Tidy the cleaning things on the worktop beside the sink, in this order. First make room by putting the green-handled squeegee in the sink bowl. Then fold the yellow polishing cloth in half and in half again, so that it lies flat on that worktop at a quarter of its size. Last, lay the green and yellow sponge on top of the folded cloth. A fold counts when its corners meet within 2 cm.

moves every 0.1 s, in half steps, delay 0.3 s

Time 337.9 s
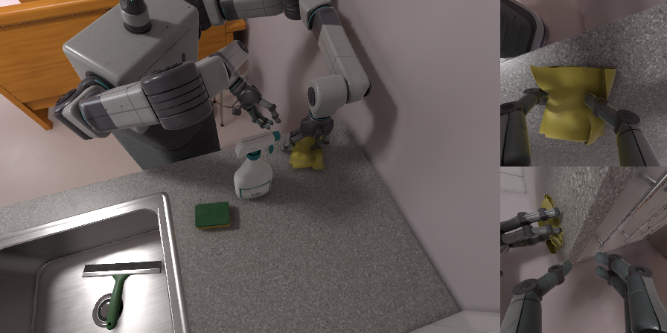C562 R520670383570557458451582529032t500475645i512524647m488524646e467584330 L550669356506600501599494492063t500509645i512445647m488412640e536602449

L496496501495500495500
L494492501493502488500
L493490503490502483500
L493490503488502483500
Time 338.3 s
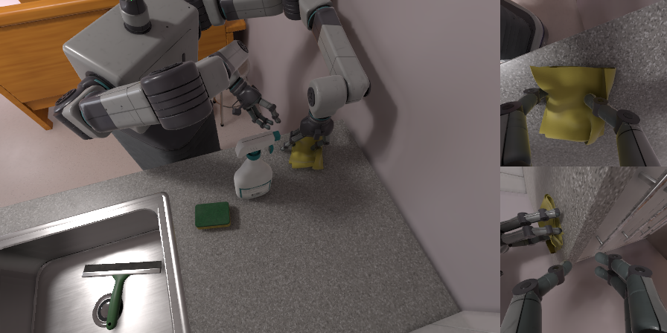C562 R520670382570557458451582529032t500475645i512524647m488524646e467584330 L550669356507600500599493491063t500509645i512445647m488412640e536602449

L491490502488504483500
L492490500489508485500
L493492496493512488500
L495496497
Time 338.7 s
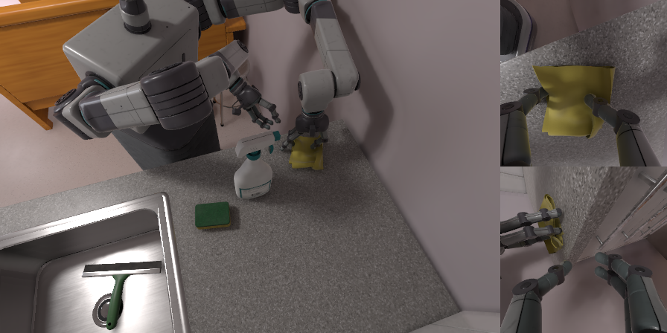C562 R520670383570557458451582529032t500475645i512524647m488524646e467584330 L549667356518598492598481490063t500509645i512446647m488412640e536599454

hold
L498498500
L497498497500506500500
L495498495500512500500
